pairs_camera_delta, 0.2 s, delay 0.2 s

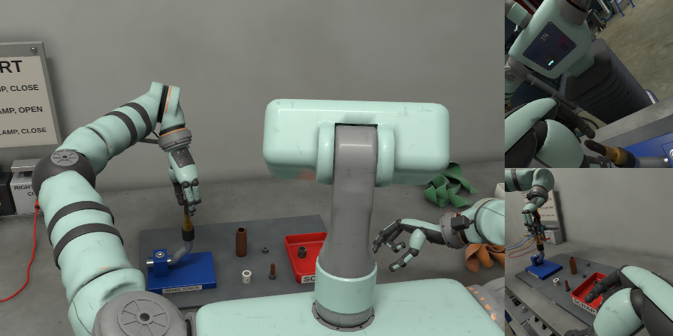R 246 164 994, -70 72 5, -44 -48 76, 26, tips 13 13 104, 13 66 105, 5 37 62. L -129 73 1048, 0 85 52, -55 -44 71, 16, tips 13 -19 105, 13 -59 106, 5 -37 62. Base. Camera 805, 1 -85 -52

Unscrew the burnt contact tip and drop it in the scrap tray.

R: position x=+0 y=+0 z=+0 grip=+1 thumb thumb_x=+0 thumb_y=-1 thumb_z=-1 index index_x=+0 index_y=+0 index_z=+0 middle middle_x=+0 middle_y=+0 middle_z=+0 | L: position x=+0 y=-2 z=+0 rotation rx=-0.5 ry=+39.3 rz=+24.9 grip=+1 thumb thumb_x=+0 thumb_y=+0 thumb_z=+0 index index_x=+0 index_y=+0 index_z=+0 middle middle_x=+0 middle_y=+0 middle_z=+0 | base forward=+0 left=+0 turn_left=+0.0
